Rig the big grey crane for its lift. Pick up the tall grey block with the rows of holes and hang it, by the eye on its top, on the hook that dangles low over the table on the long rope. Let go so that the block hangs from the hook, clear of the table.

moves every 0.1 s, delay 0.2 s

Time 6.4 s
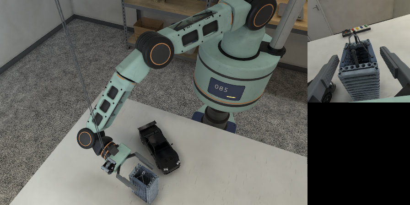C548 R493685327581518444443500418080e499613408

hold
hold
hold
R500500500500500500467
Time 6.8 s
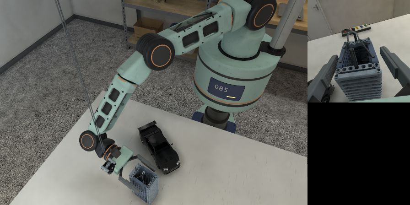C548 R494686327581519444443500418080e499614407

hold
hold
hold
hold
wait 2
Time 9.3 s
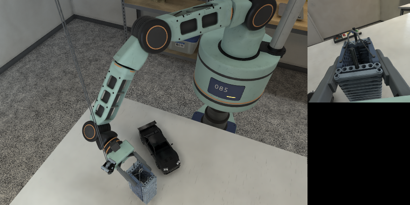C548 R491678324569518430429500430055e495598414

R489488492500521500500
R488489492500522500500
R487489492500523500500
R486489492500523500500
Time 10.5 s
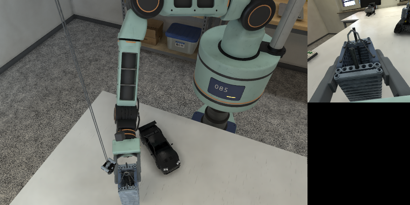C548 R478669316504518402400499496055e490584433

R488492496500522500500
R488492497500521500500
R489492498500520500500
R490492498500519500500
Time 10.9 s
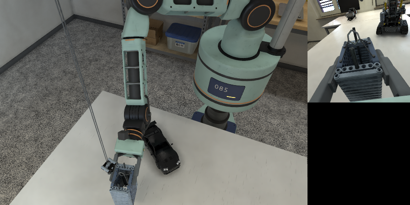C548 R474666315480519404402500521055e491582432

R491493500500518500500e505494484
R493493500500516501500
R494492501499514501500
R496493501499512500500
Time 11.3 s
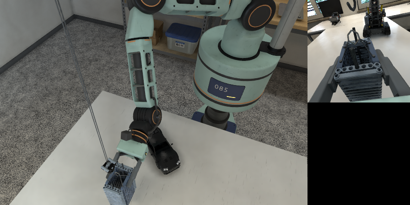C548 R471664315461519410408500540055e492579427

R496494501499510500500
R497495501500508500500
R498495501500505500500
R500496500500503500500
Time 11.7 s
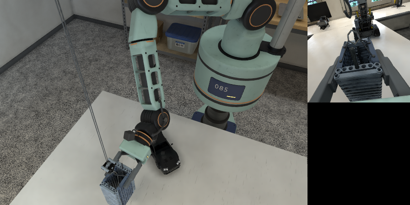C548 R469663315449518416414500552055e494578424

hold
hold
hold
R500498501
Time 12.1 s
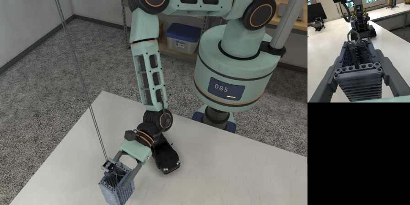C548 R469662315446519418416500555055e494577423

R501497501
R501495502
R502493502
R502491502
R502489501
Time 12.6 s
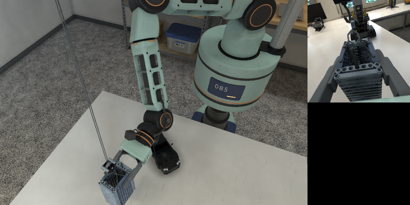C548 R469661315446519418416500555055e494576423

R501487500
R501487500
R501489500
R501492500
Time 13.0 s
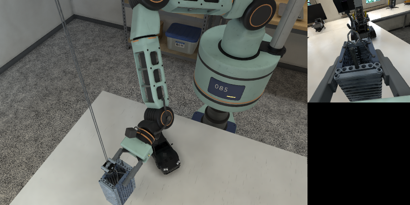C548 R470658315446519418416500555055e495573424

hold
hold
R501498500
hold
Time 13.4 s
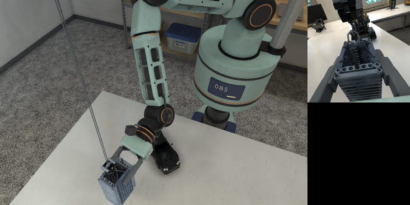C548 R470656315446519418416500555055e495572424

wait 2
R500499499e499504502
R499499498
R498499497e497507504
R497498496
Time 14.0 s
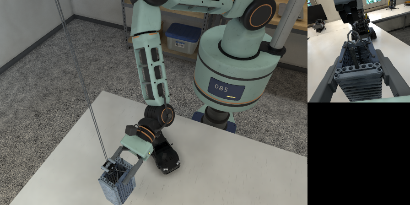C548 R470656315446519418416500555055e495572424

R497499496e497508504
R497500497
R497502497
R496502497
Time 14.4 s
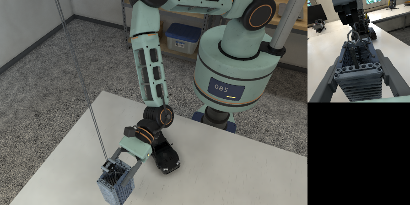C548 R469656314446519418416500555055e494574425

R497504497
R498505498
R499505499
R500503500
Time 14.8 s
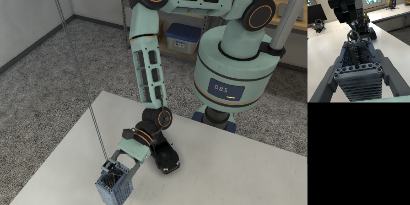C548 R468657313446519418416500555055e494576424

R500502500
R500501500
hold
hold
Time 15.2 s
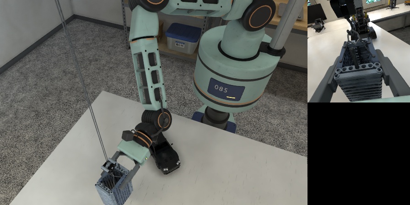C548 R468658312446519418416500555055e494577424

hold
R500501501
hold
R501502501
hold
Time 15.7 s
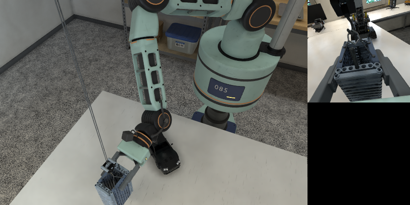C548 R468659312446519418416500555055e494577424

R501502500500500500500
hold
hold
R500502500500500500524
hold
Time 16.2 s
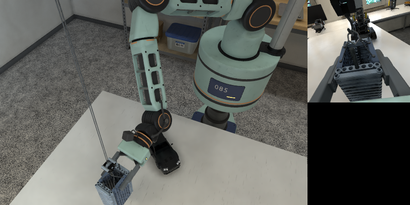C548 R468659312446518418416500555055e494578424

hold
hold
hold
hold
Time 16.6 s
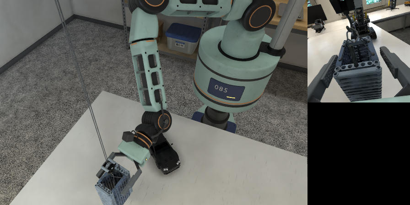C548 R468659312446518418416500555079e494578424

R502499502
R504499506
R508499512
R513499520
R518499526
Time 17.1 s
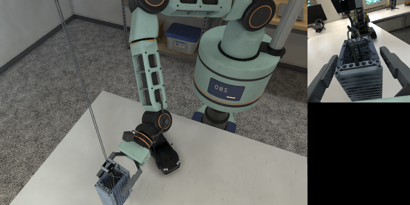C548 R468659313446518418416500555079e494577424

R521498532e497491518
R524497535
R525497537
R526496536e497491520
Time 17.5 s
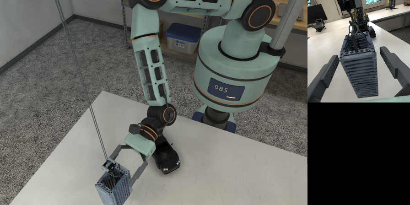C548 R474659321446518418416500555079e493575429

R525496534
R522496531
R519497527
R515497522
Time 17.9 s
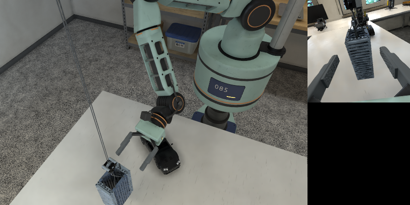C548 R482658333446518418416500555079e492572435

R512497516
R508497511
hold
R501499502
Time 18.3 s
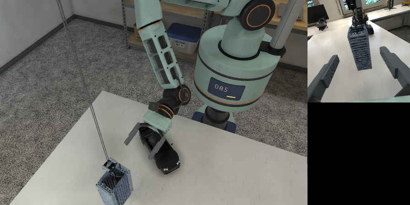C548 R486657340446518418416500555079e492570438

hold
hold
hold
hold
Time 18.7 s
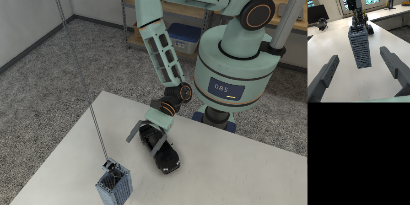C548 R487657341446518418416500555079e492570438

hold
hold
hold
hold
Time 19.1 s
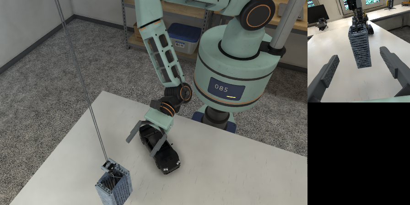C548 R487657340446518418416500555079e492570438

hold
hold
hold
hold
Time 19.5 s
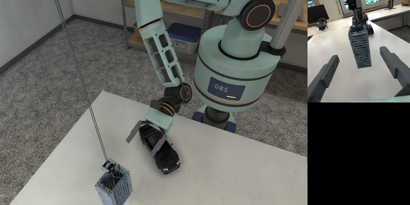C548 R487657340446518418416500555079e492570438

done
